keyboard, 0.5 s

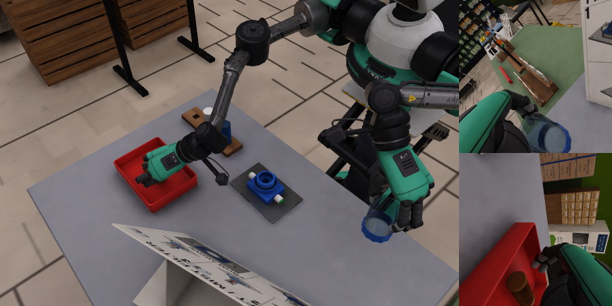R -230 763 630, -45 72 53, -76 0 -64, 63, tips 15 8 124, 24 86 126, 6 86 125, -10 40 66, -22 39 59. L 264 597 379, 1 100 0, -43 0 90, 47, tips 15 -13 124, 24 -75 125, 6 -74 125, -10 -43 56, -22 -42 50. Base. Camera 809, -3 74 67, 100 5 0

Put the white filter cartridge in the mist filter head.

R> d7 r69 w20 k6 l5 L> x15
